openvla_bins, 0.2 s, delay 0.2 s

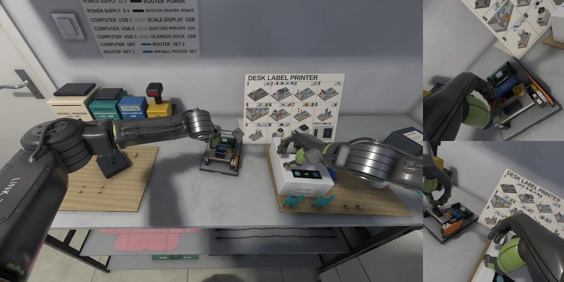R 229 52 541, -26 52 81, -8 -85 52, 29, tips 15 25 125, 23 69 125, 6 69 125, -10 40 66, -22 39 59. L 9 28 657, 0 71 70, -24 68 -69, 10, tips 19 -35 124, 24 -57 125, 6 -62 125, -10 -40 63, -21 -39 57. Base. Head 0 43. Camera 1383, 0 -73 -69

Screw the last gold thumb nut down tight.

128 128 128 128 128 128 78 128 128 128 128 128 128 128 128 128 128 128 128 128 128 128 128 128 128 129 166 166 0 127 129 128 128 128 128 128 128 128 128 128 126 127 128 127 128 128 128 128 128
